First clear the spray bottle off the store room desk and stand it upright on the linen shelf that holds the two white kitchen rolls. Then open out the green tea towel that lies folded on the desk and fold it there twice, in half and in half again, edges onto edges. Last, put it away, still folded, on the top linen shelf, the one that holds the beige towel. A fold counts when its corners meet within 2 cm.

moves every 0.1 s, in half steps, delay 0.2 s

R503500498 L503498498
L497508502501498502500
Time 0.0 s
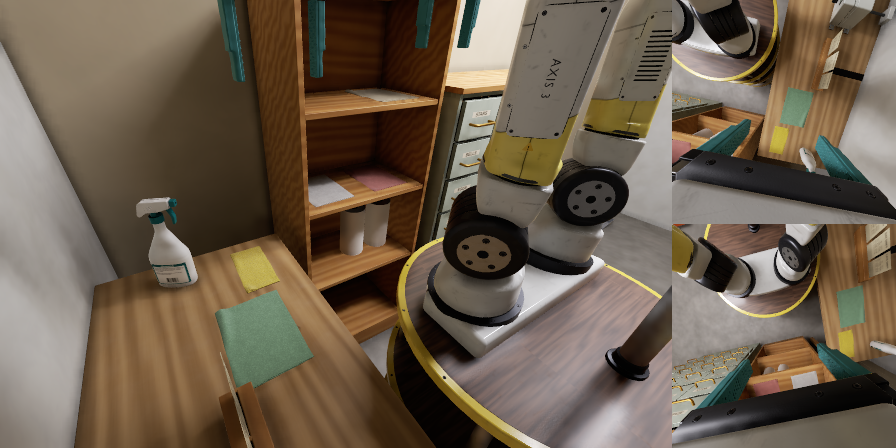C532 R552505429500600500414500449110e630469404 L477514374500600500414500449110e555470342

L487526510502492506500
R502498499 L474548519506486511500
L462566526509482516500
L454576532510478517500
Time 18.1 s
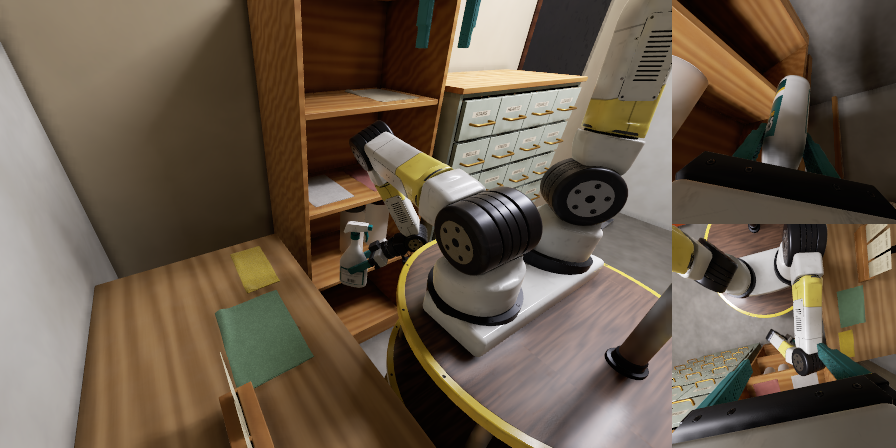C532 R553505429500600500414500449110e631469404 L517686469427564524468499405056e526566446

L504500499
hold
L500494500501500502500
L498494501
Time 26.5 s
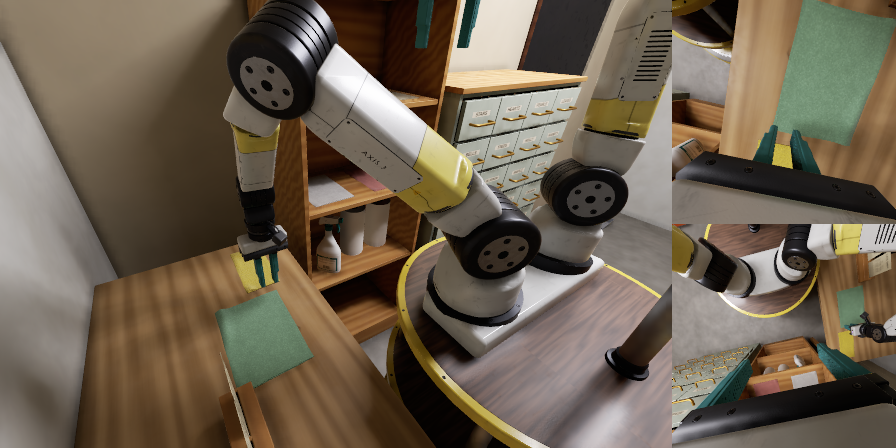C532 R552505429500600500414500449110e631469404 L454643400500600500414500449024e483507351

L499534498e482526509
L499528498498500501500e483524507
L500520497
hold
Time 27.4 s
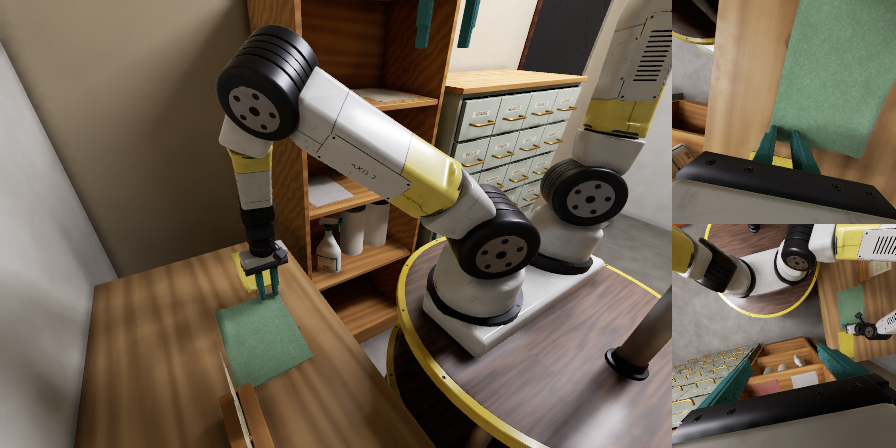C532 R552505429500600500414500449110e631469404 L453652400500600499414499449024e478513353

L502508503
L504508502
L502498499
hold
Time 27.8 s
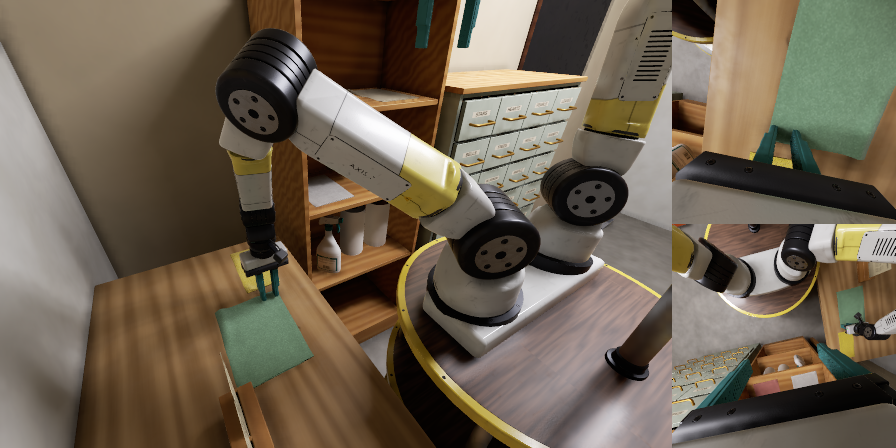C532 R553505429500600500414500449110e630469404 L453653400499600499414499449024e478514354

hold
hold
hold
hold
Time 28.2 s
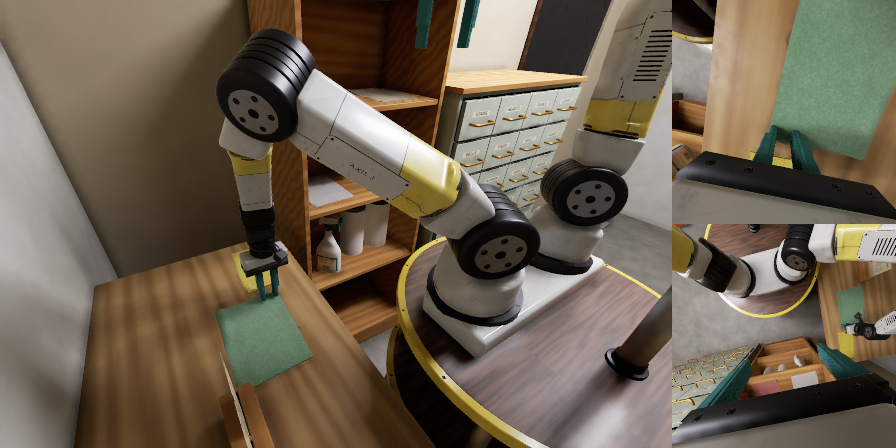C532 R552505429500600500414500449110e630469404 L453653400500600499414499449024e478514354

hold
L503500500
L502502499502500499494
L499502496
L496502495
L496502495
L496502495498500501494
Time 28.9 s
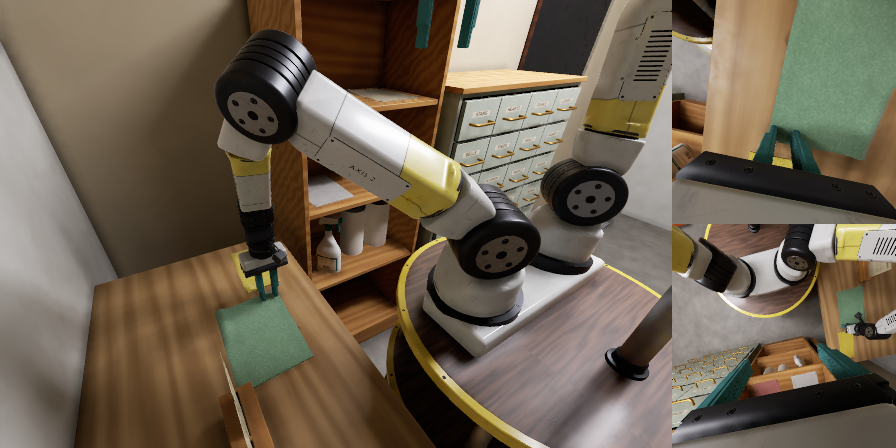C532 R552505429500600500414500449110e631469404 L453653400500600500414500449018e477514353

L494502495
L494502495500500500496
L495502494
L496502495501500502497
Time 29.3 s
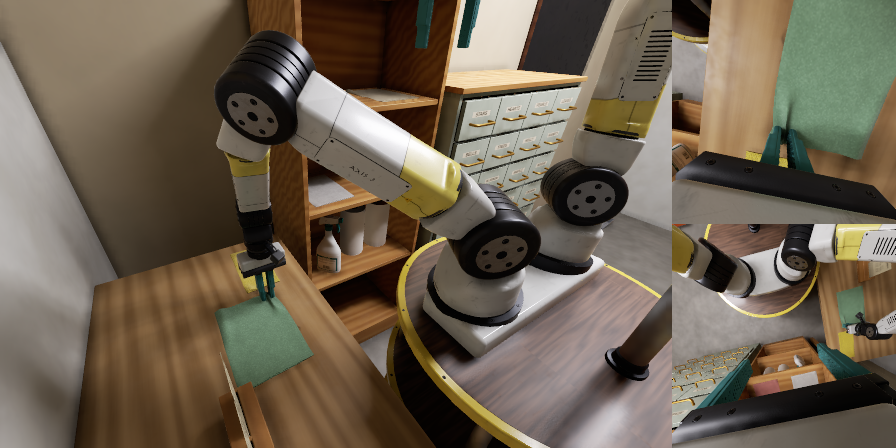C532 R552505429500600500414500449110e630469404 L451653399500600500414500449007e477515352

hold
hold
hold
L496482495500498500497
L490462490
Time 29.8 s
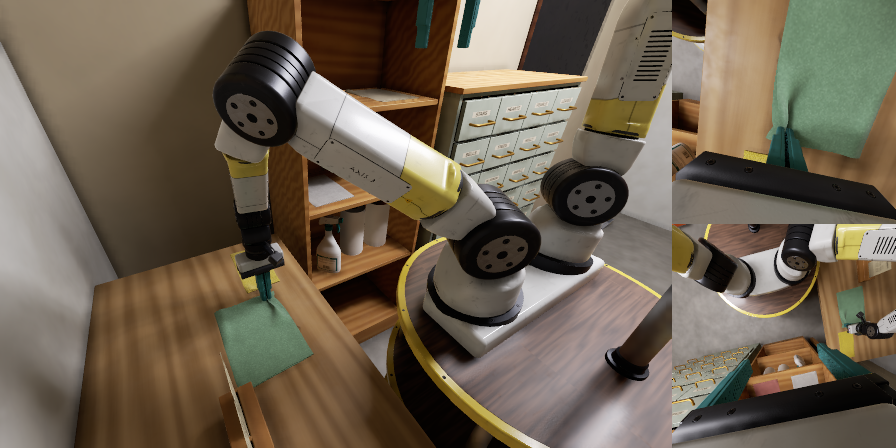C532 R552505429500600500414500449110e630469404 L451653399500600501414500450003e477515352

L479442485
L471428481498498501504
L461426474
L451430467499498498500
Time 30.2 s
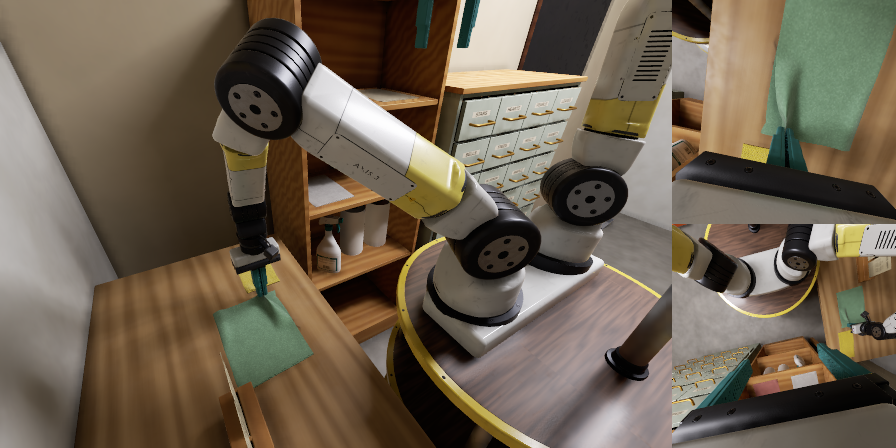C532 R552505429500600500414500449110e631469404 L447644397499600500414500449002e482509347

L440440462499496498500e507498462
L435452459500496500500
L430466455
L427476452500498500500
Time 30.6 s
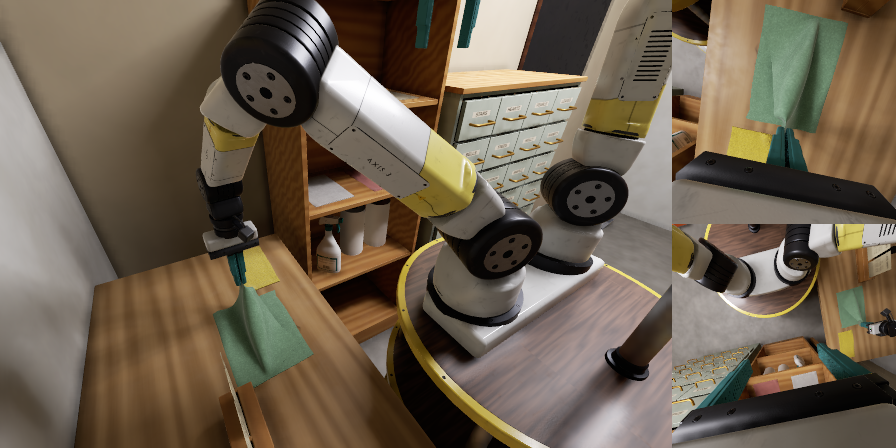C532 R552505429500600500414500449110e630469404 L435630389500600500415500447002e484507340

L426490453
L426502453500498503500
L426514453500496503500e469552485
L428526453
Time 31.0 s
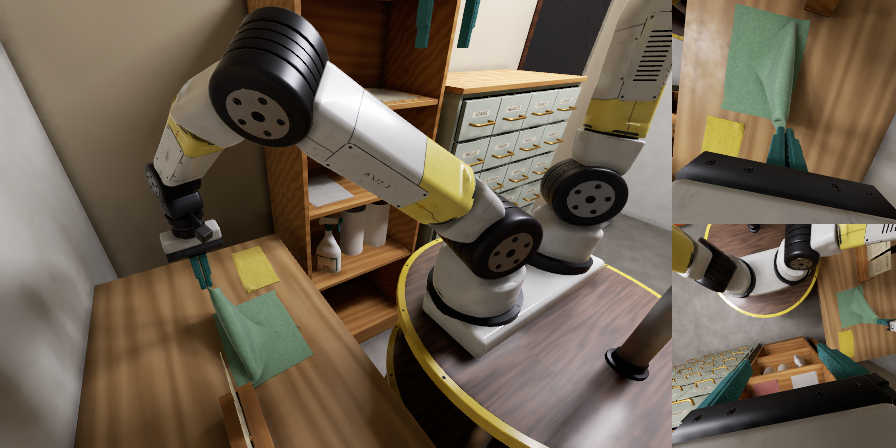C532 R552505429500600500414500449110e631469404 L418626379500600500416500446002e480514336

L436542458
L444552462498498501500
L455556469498496501500
L463552477
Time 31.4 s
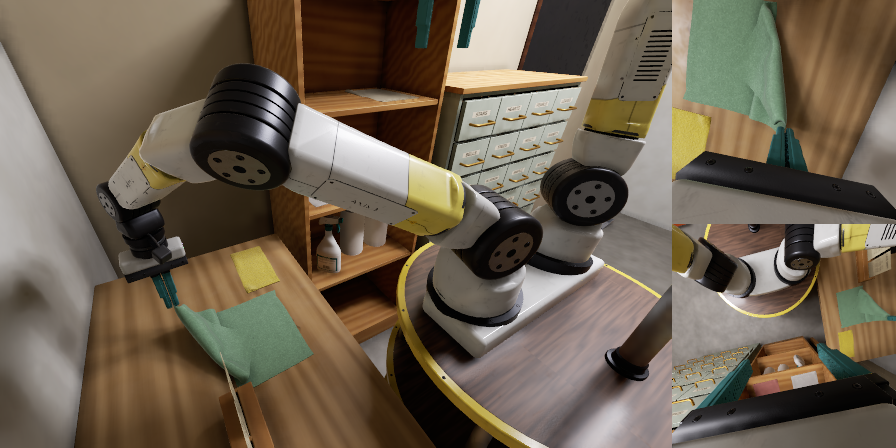C532 R552505429500600500414500449110e631469404 L403633369500600500417500444002e472528334

L473546483500498503500
L480542487
L486538491
L491532492
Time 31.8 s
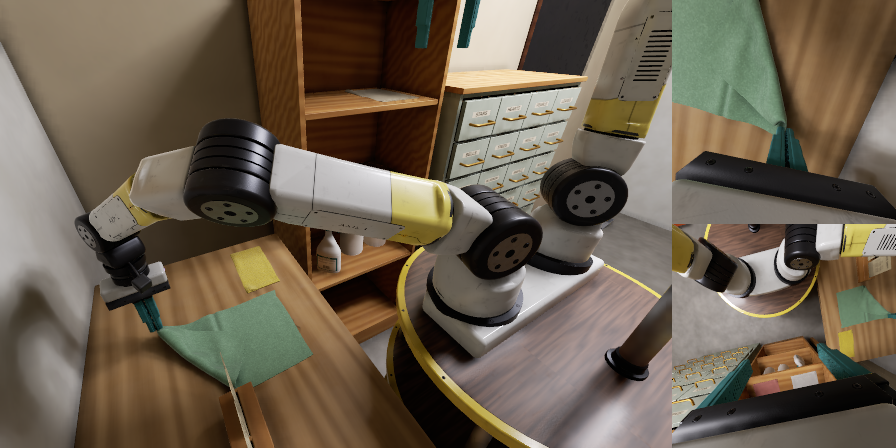C532 R552505429500600500414500449110e631469404 L395645364500600499418500442002e468539335

L496516495501498502500
L502502499
hold
L503498500
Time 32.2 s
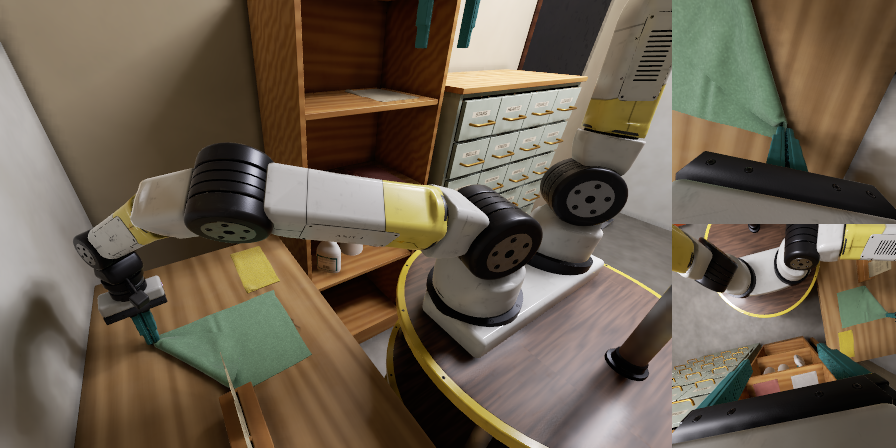C532 R552505429500600500414500449110e631469404 L393651363500600500419500442002e467543336

L503498500500500500528
hold
L502498499
hold
hold
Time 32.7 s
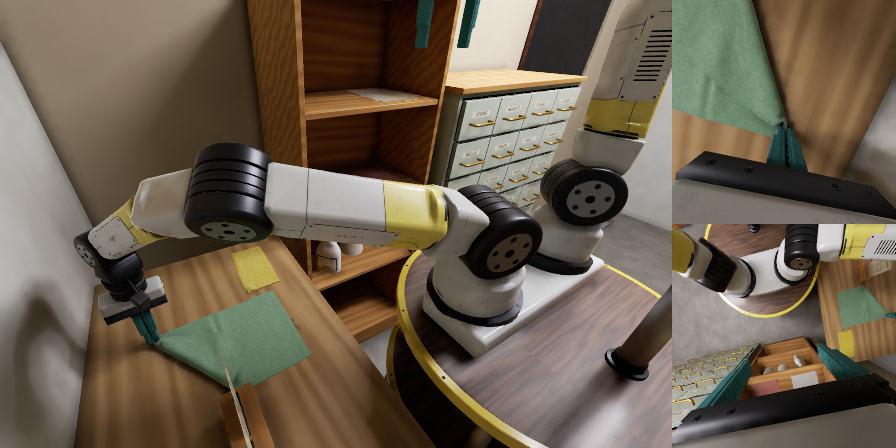C532 R552505429500600500414500449110e631469404 L393651363500600500419500442015e467543336

hold
L502494499
L498480497
L497464492500496500494
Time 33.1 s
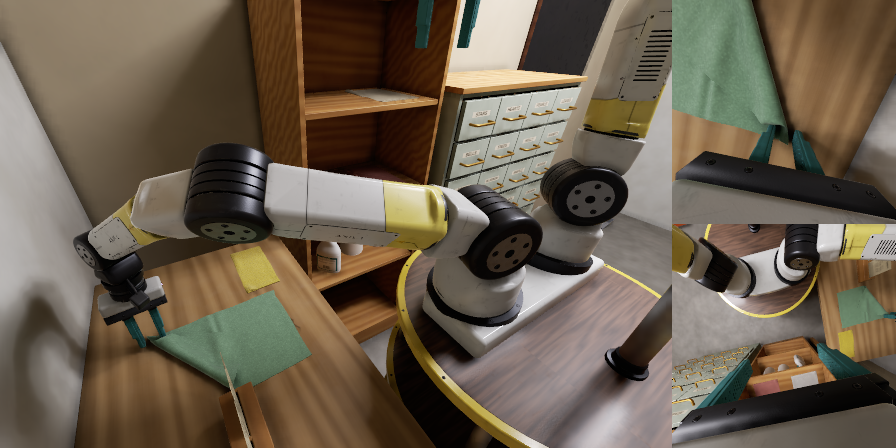C532 R552505429500600500414500449110e631469404 L393651363500600500419500442030e467543336

L514456492500484500500e512470489
L536456495500472500500e520450483
L554468500500466500504
L565482504500466500500
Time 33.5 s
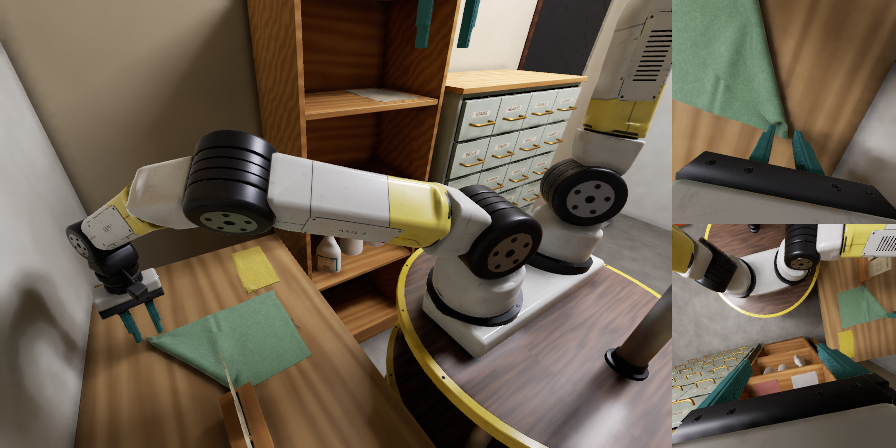C532 R552505429500600500414500449110e631469404 L395643362499600500426499433025e470535333

L568490504500464500500
L569490509502464499500
L568490507502464499500
L566490506499464498500
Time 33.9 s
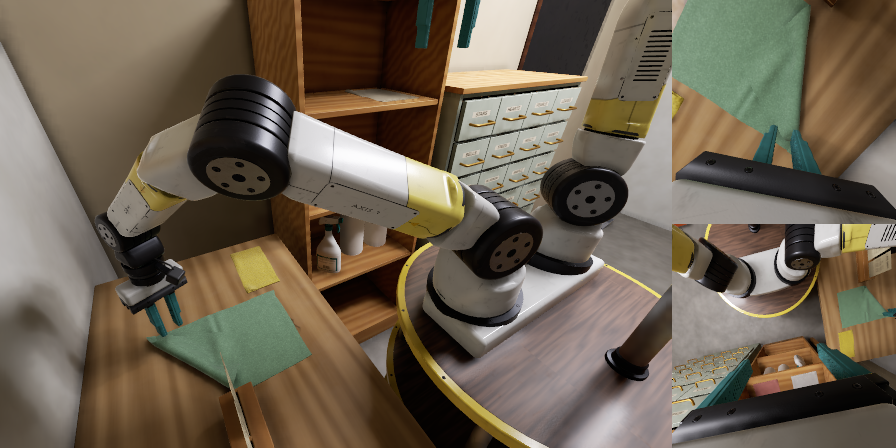C532 R552505429500600500414500449110e631469404 L410640363499600500447499415024e476521332

L566490506499464498500e525458507
L567490503502464499500
L568492502502466499500
L565492504500466500500
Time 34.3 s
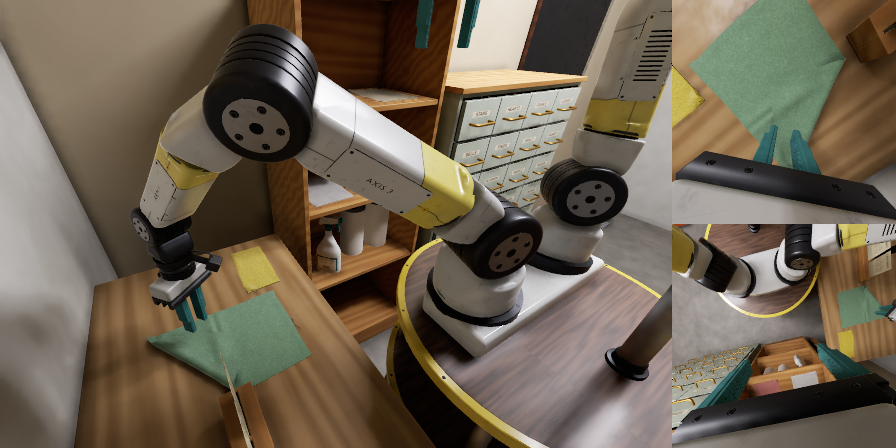C532 R552505429500600500414500449110e630469404 L424638364499600500473499404024e482511334

L562490504500466500500
L560490503502468499500
L545492504502476499500
L528494501500486500500
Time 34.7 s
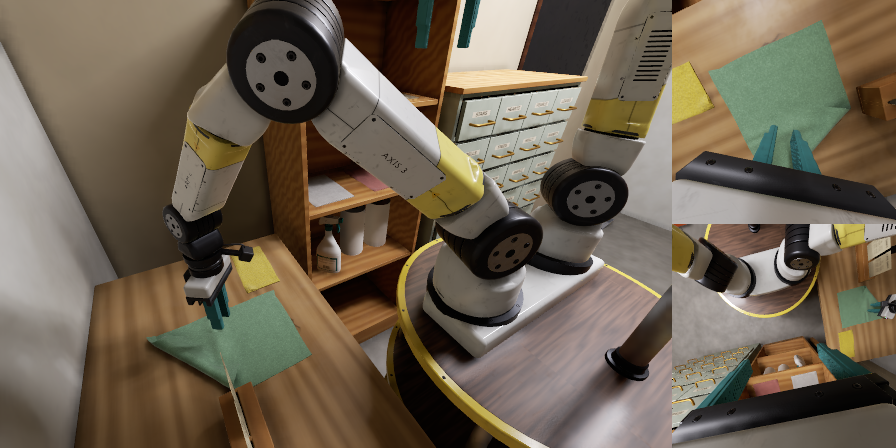C532 R552505429500600500414500449110e630469404 L438637365499600500499500400024e489502337

L514496502500492500500
hold
hold
hold
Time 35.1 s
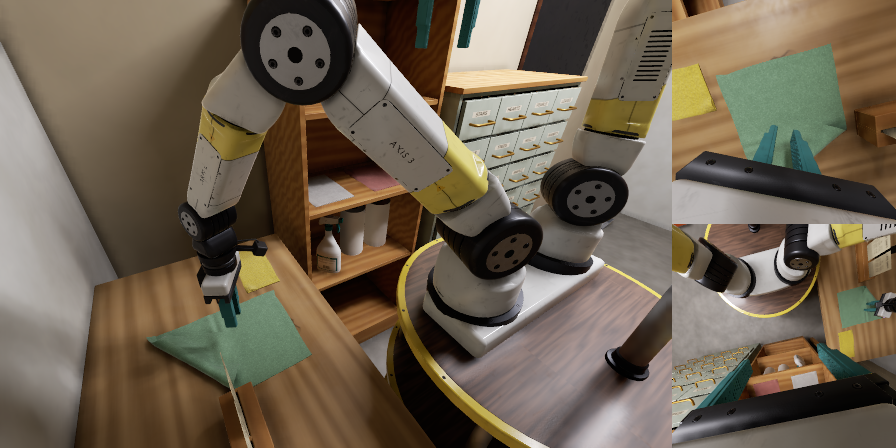C532 R552505429500600500414500449110e630469404 L441636366499600500506500400024e490500339

L502512499
L502526499500498500500
L503536500
L504538499500498500500
L504538499500496500500e475528503
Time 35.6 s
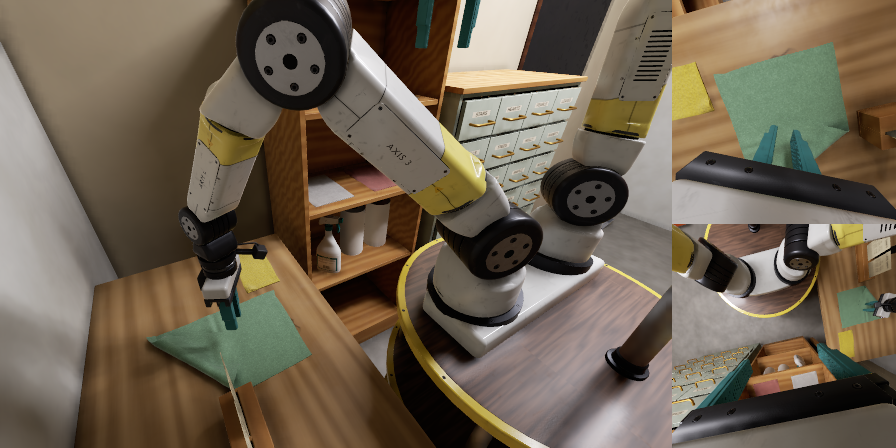C532 R552505429500600500414500449110e630469404 L441641366500600500507500400024e487503340

L502538499500496500500
L502536499500496500500
L503528500
L501514502
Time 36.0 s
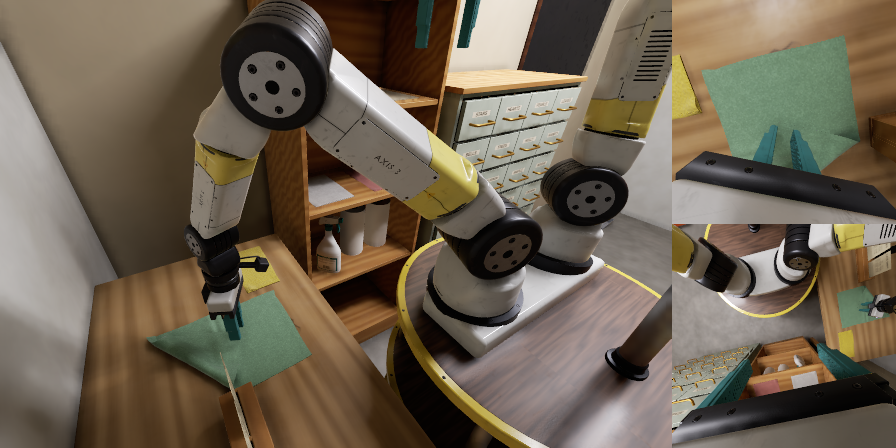C532 R552505429500600500414500449110e631469404 L441650366500600500510500400024e482509340

hold
hold
L503498498
L503500498
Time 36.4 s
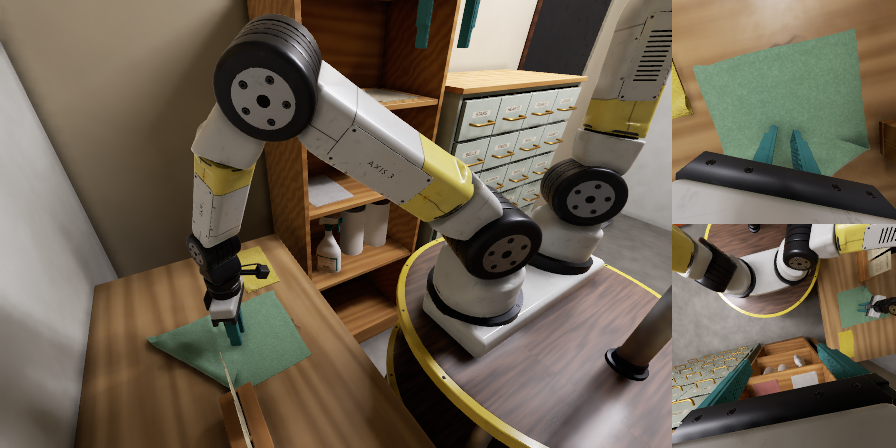C532 R552505429500600500414500449110e631469404 L441653366500600500511500401024e481510341

L502502499
L502502499
L502502499500500500494
L503504498
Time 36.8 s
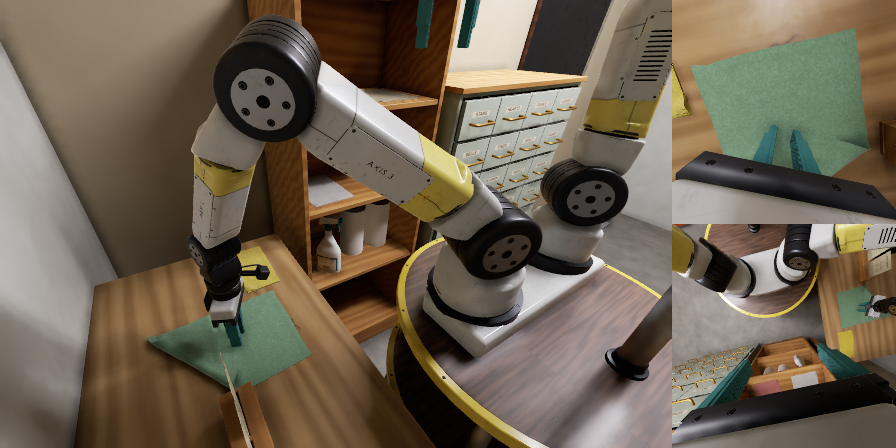C532 R552505429500600500414500449110e631469404 L441653366500600500511500401024e481510341

L504502495
L503502490
L503502490500500500494
L503502490
L504502492500500500496
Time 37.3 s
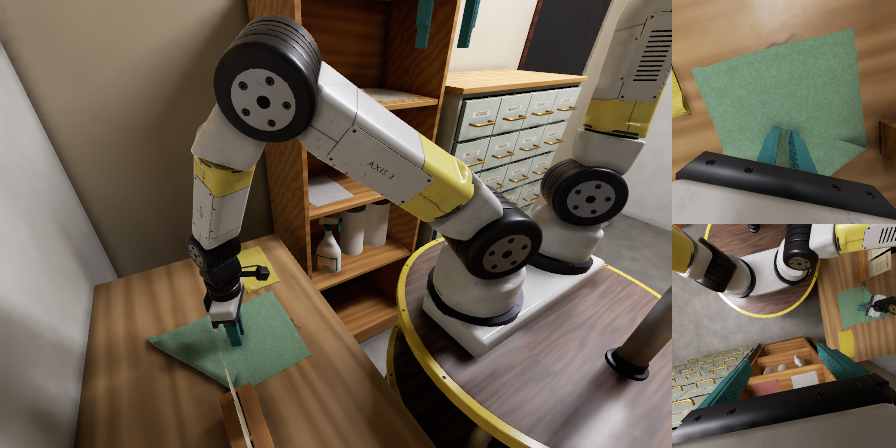C532 R552505429500600500414500449110e630469404 L441653365500600500511500401013e481510340

L504502492
L504502492500500500497
hold
L505504496500500500497
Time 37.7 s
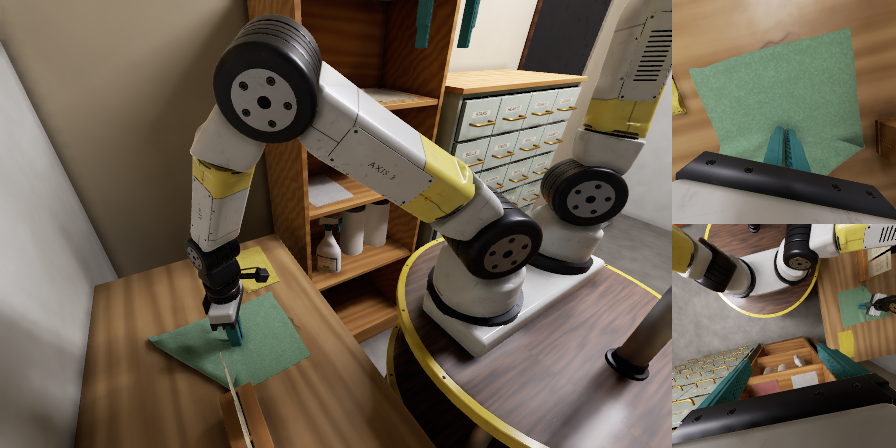C532 R552505429500600500414500449110e630469404 L441653364500600500511500401003e482510340

hold
hold
L501486494500506500504
L499472486499514498500
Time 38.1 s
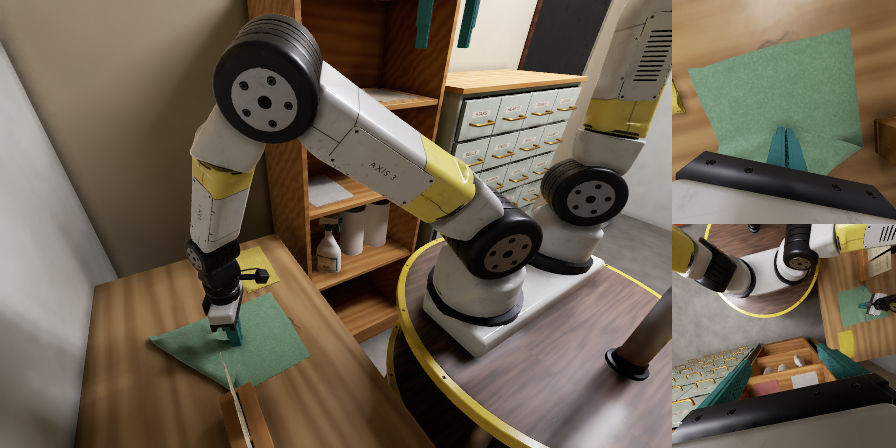C532 R552505429500600500414500449110e630469404 L441653363500600500510500401002e482510339

L494452475500522500500
L485436466500530500500
L478434454500534500500
L471440444500536500500
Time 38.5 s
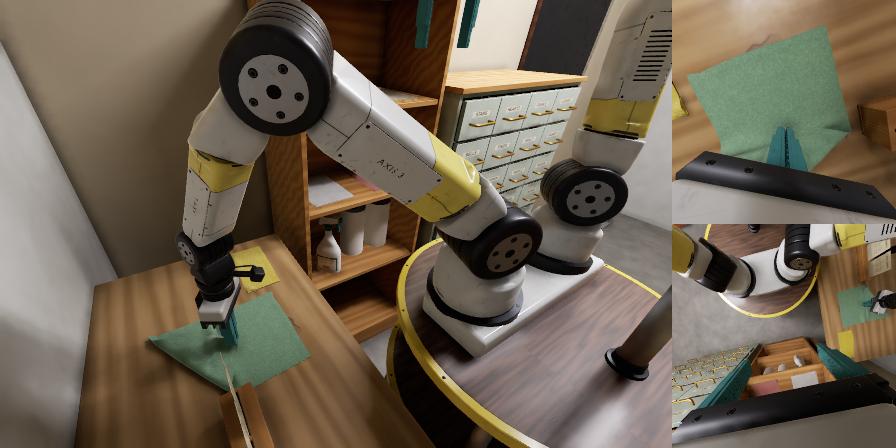C532 R552505429500600500414500449110e631469404 L439644358500600500494500400002e487505334

L468452437500536500500
L467466432500534500500
L467484428500534500500e504520448
L467498425500536500500
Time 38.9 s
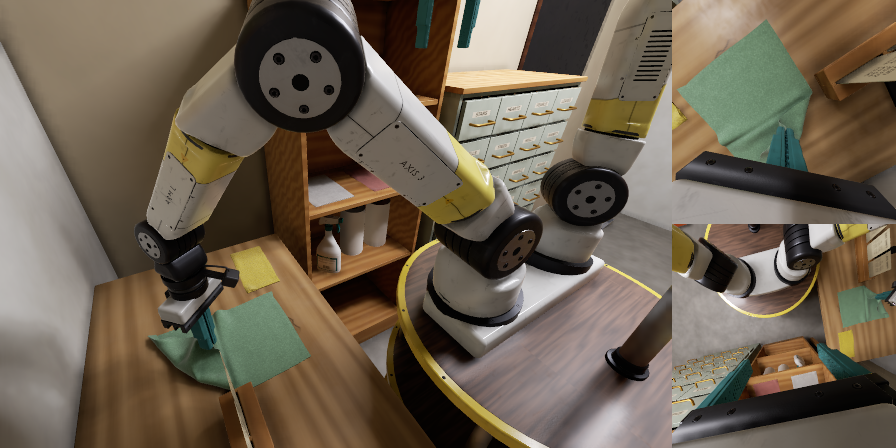C532 R552505429500600500414500449110e630469404 L432633344500600500468500405002e492504324

L467514425500536500500
L468528429500536503500
L471542437500534503500
L477550445498532501500
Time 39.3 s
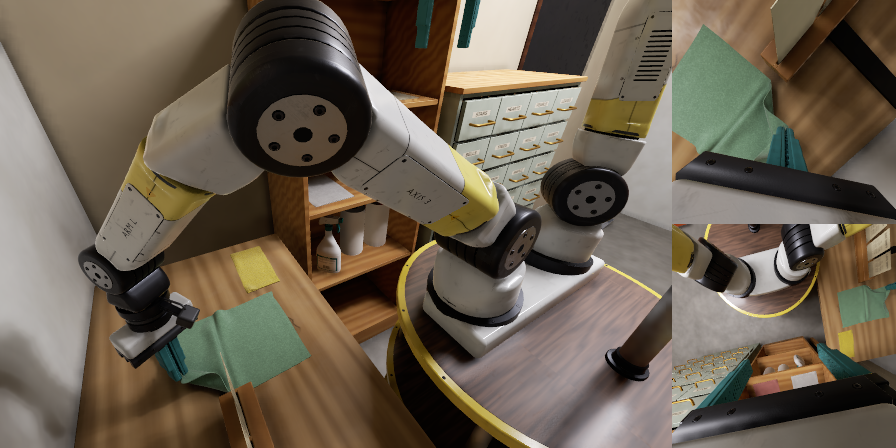C532 R552505429500600500414500449110e631469404 L424636328500600500443500418002e490512313

L483548460498528501500
L489542476501524502500
L494536485501520502500
L496530488498514501500
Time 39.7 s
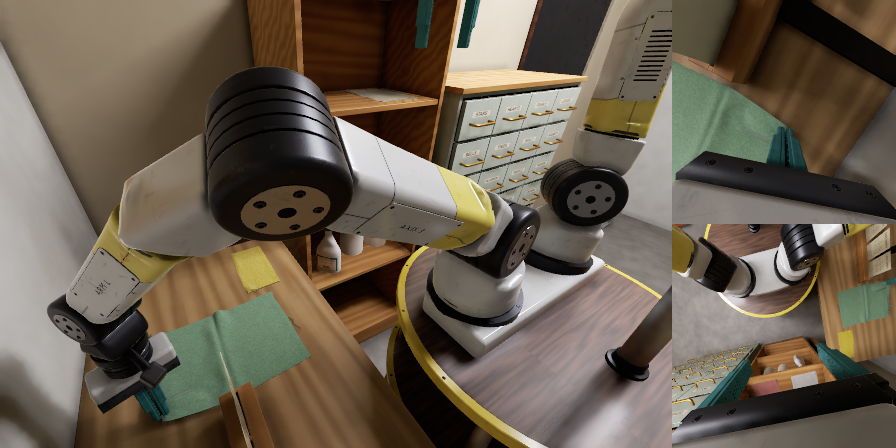C532 R552505429500600500414500449110e631469404 L420647319500600500426500432002e487523306

L501516494498508501500
hold
hold
L502498499
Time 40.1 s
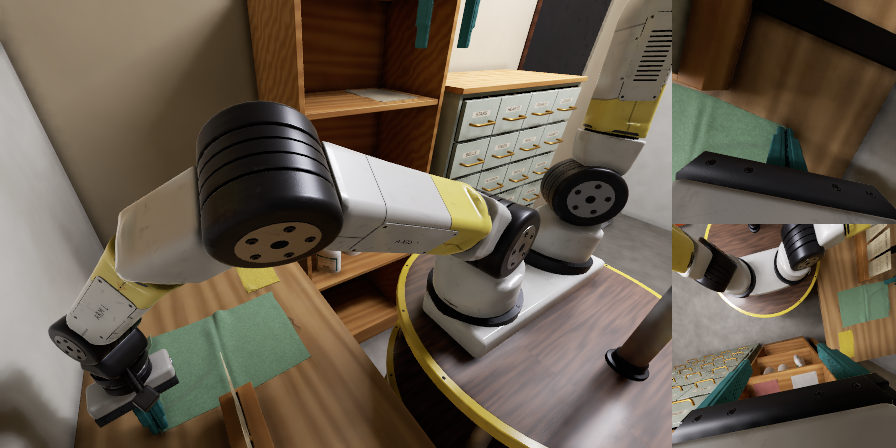C532 R552505429500600500414500449110e631469404 L419651318500600500422500438002e485526305

hold
L503498500500500500528
Le501506494
hold
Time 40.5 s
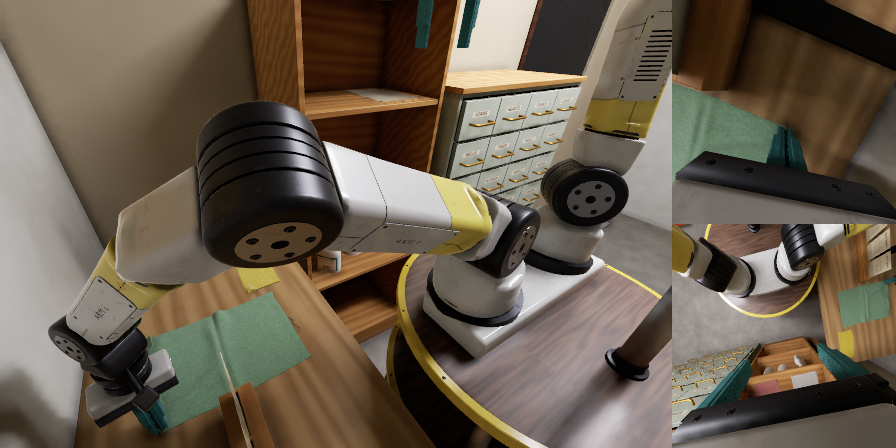C532 R552505429500600500414500449110e631469404 L419651318500600500422500438002e485526305

hold
hold
hold
L502498499
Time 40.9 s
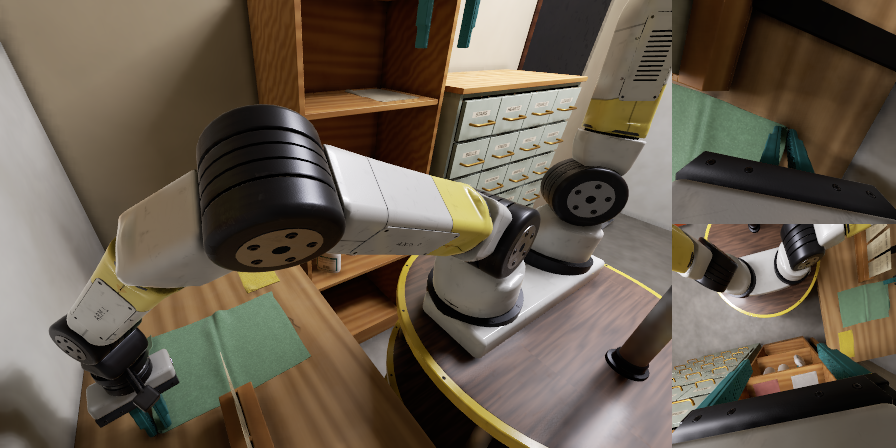C532 R552505429500600500414500449110e631469404 L419651318500600500422500438030e486527305

L492500493
L480504487
L473502483
L471498481
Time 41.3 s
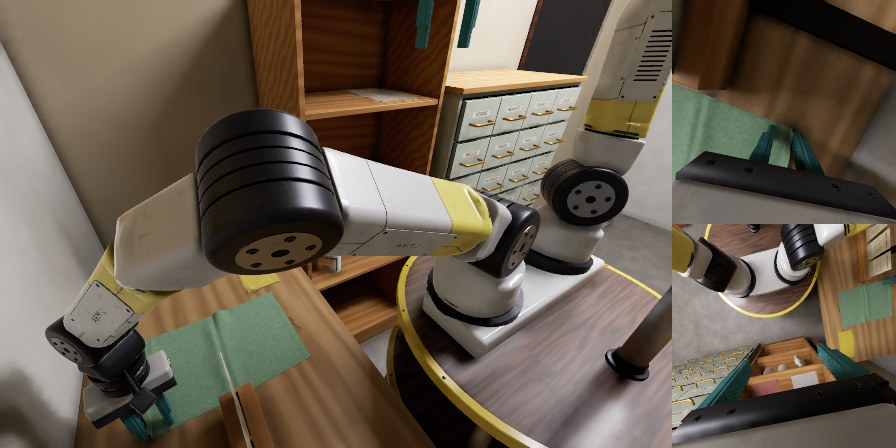C532 R552505429500600500414500449110e631469404 L417652316500600500422500438030e485529304

L477470485
L486434491500504500494
L503414500500510500500
L521414512500514500500
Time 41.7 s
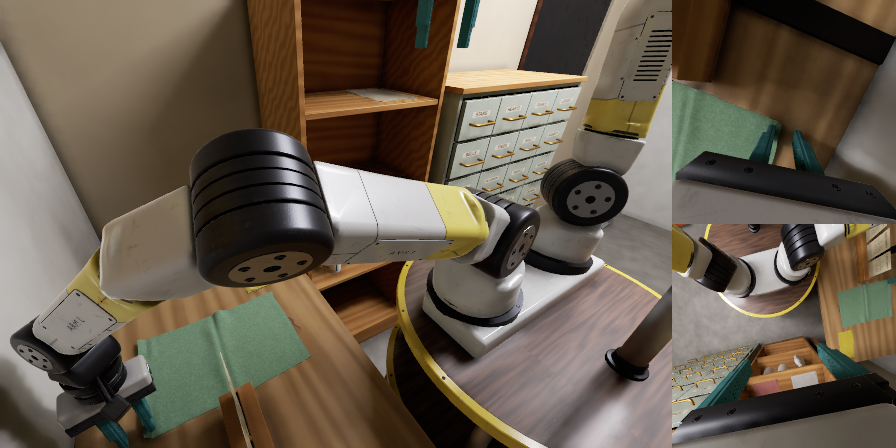C532 R552505429500600500414500449110e631469404 L411645313500600500421500439030e484529305

L526430515500514500504e530452500
L522452513500510500500
L512474506500506500500
hold
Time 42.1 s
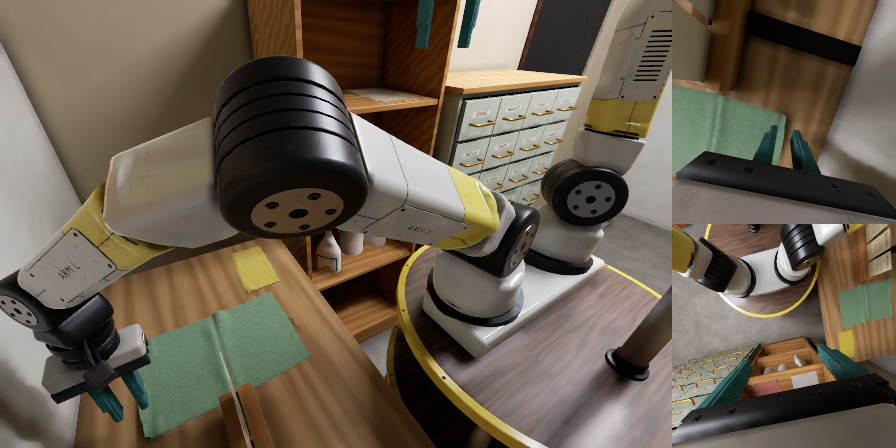C532 R553505429500600500414500449110e630469404 L415630316499600499415499447024e491517305

L503498500502500499500
hold
L503498498
hold
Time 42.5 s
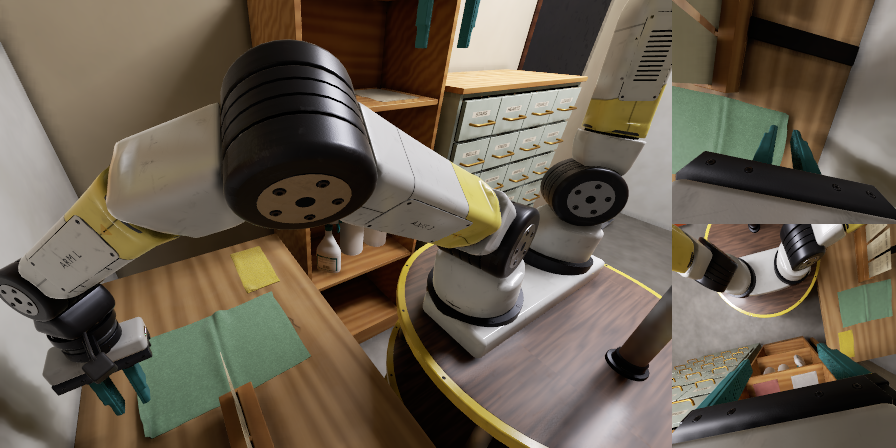C532 R552505429500600500414500449110e630469404 L416629317500600500415500448024e491517305

hold
L503510500
L503524500
L503532500
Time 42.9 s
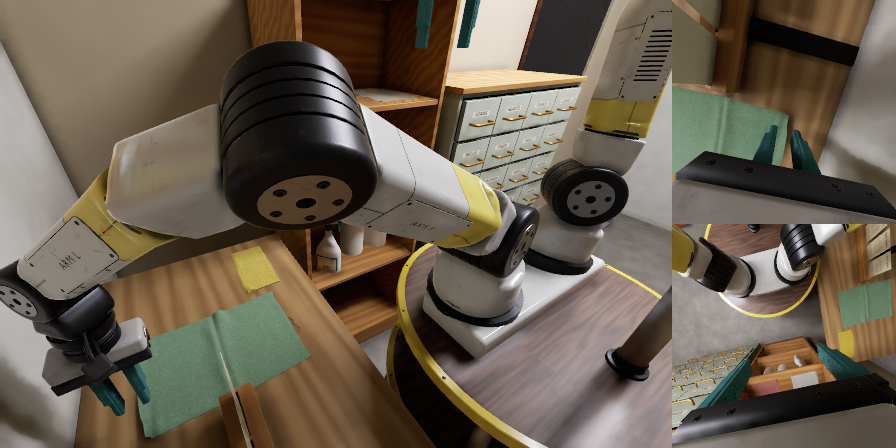C532 R552505429500600500414500449110e631469404 L416630317500600500415500448024e491517305

L502534499
L502536499500502500500
L504538499
L506538498
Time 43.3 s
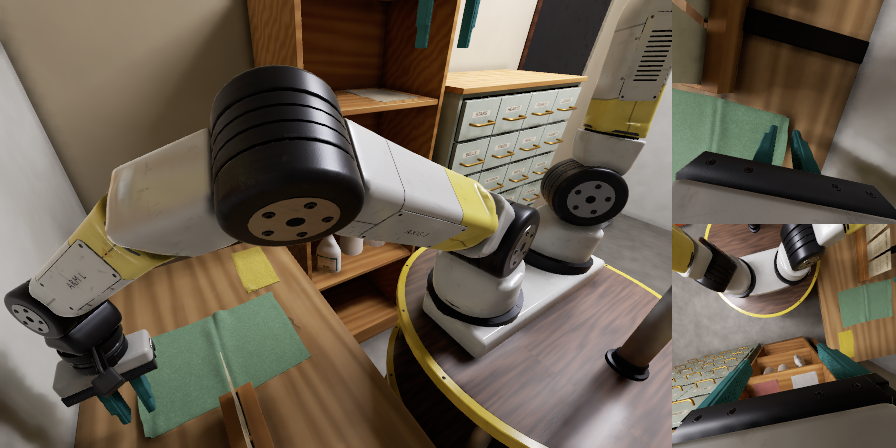C532 R552505429500600500414500449110e631469404 L416638316500600500415500448024e488522305

L506538498500502503500
L503538498
L500536497e490530493
L502532499
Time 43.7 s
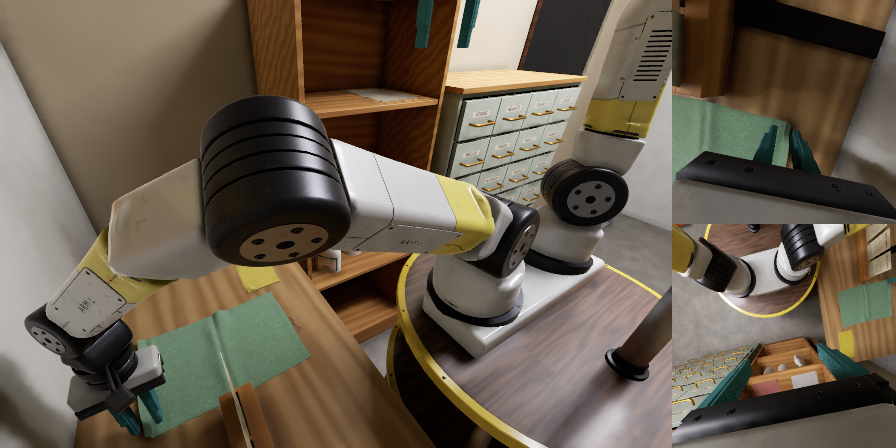C532 R552505429500600500414500449110e631469404 L416647316499600500414499449024e486526304

L502524499
L502514499
hold
hold
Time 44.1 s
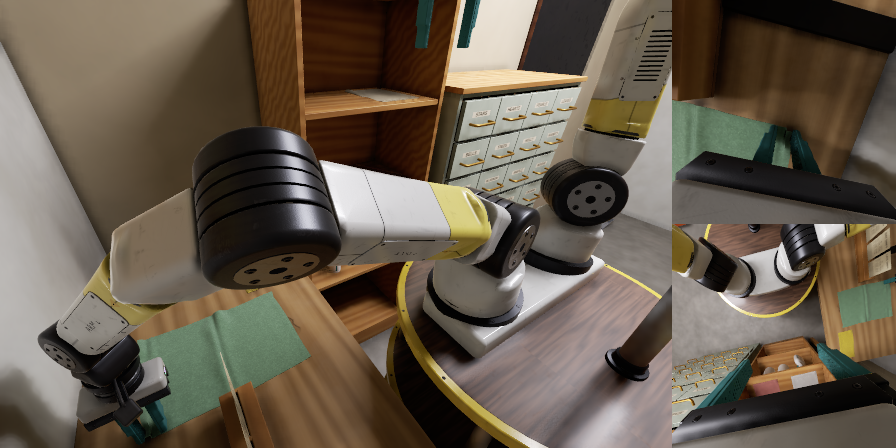C532 R552505429500600500414500449110e631469404 L416653316499600500414499449025e485530303

hold
hold
L503502500
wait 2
L503502500500502500494
L507502502
L510502503500500500500
L510504503
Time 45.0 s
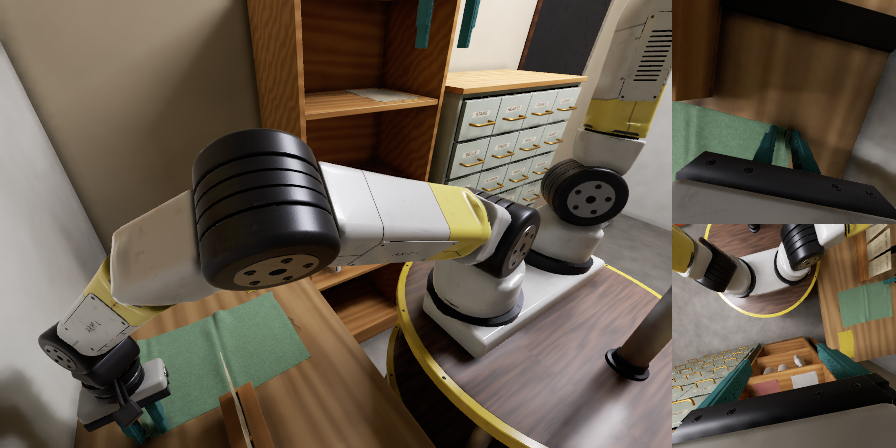C532 R552505429500600500414500449110e630469404 L416653316500600500414500450024e485530303

L510502503
L510502503500500500494
L510502503
L510502503500500500496
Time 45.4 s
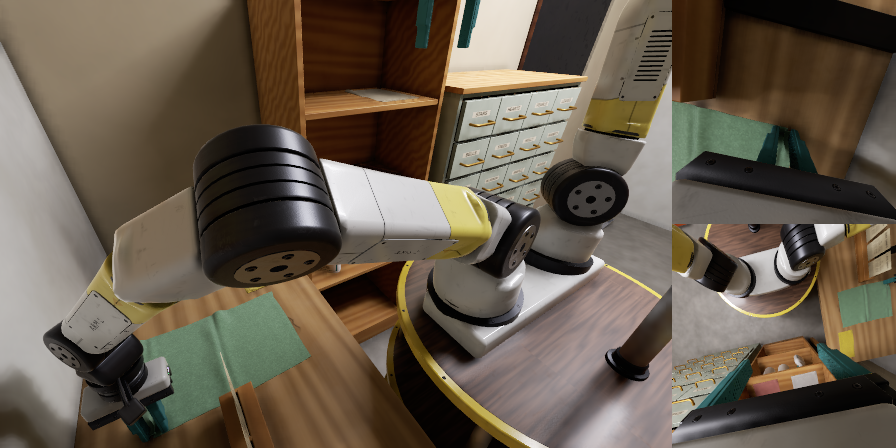C532 R552505429500600500414500449110e630469404 L418653317500600500414500450013e485529303

L510504503
L506504501501500502497
hold
hold
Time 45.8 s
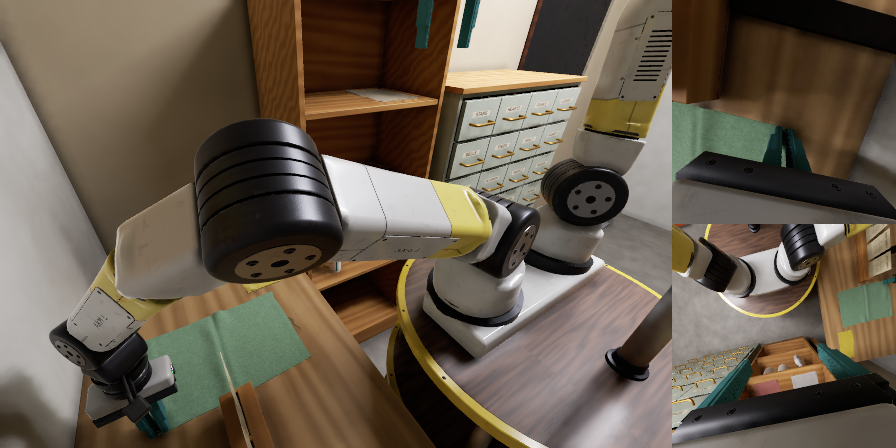C532 R552505429500600500414500449110e630469404 L418653317500600500414499450007e485529303

L508482504
L514464509
L525442514
L537426520
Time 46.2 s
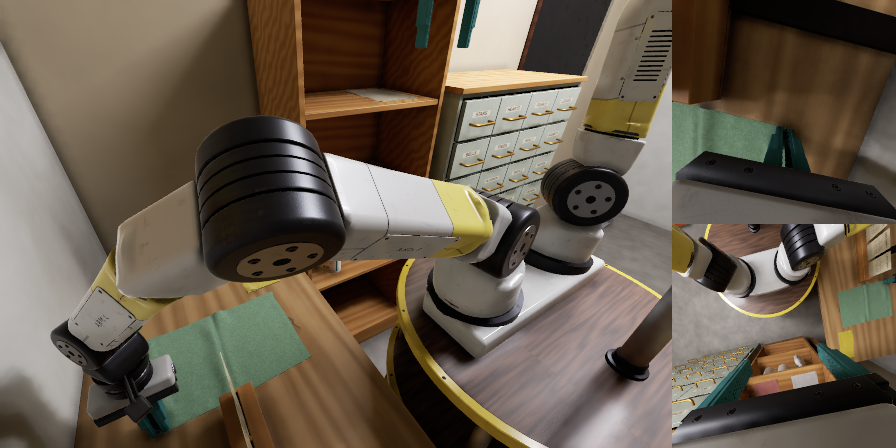C532 R552505429500600500414500449110e630469404 L419651318499600500414499450006e487525304

L547420527500500500497
L555428531
L561440535500500497500e543440515
L566450538e542446516
